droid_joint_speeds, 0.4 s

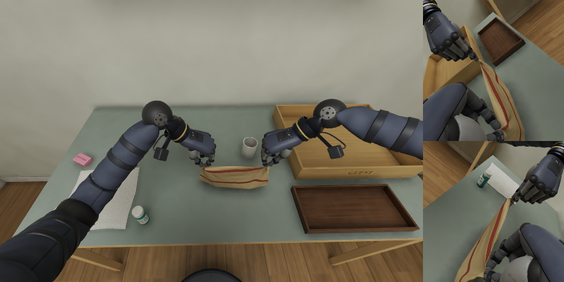R joints 81 60 -94 105 115 -56 -58, 460 -188 188, 0 2 -100, -2 100 2, 0, tips 15 43 123, 17 56 125, 7 45 63, -10 43 56, -22 42 51. L joints 38 20 -37 105 -113 91 146, 458 25 188, 0 -2 -100, -2 100 -2, 0, tips 15 -40 123, 16 -55 124, 7 -45 63, -10 -43 56, -22 -42 51. Torso joints 806. Base. Head 0 49. Camera 129 0 675, 66 0 -75, 0 -100 0

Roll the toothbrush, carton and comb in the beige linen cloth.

[0.00, 0.00, 0.00, 0.00, 0.00, 0.00, 0.00, 1.00, 0.000, 0.000, 0.000, 0.000, 0.000, 0.000, 0.000, 0.000, 0.000, 0.000, 0.000, 0.000, 0.000, 0.000, 0.000, 0.01, 0.00, 0.00, -0.01, 0.01, 0.01, 0.00, 1.00, 0.000, 0.000, 0.000, 0.000, 0.000, 0.000, 0.000, 0.000, 0.000, 0.000, 0.000, 0.000, 0.000, 0.000, 0.000, 0.000, 0.000, 0.000, 0.000, 0.00, 0.00]
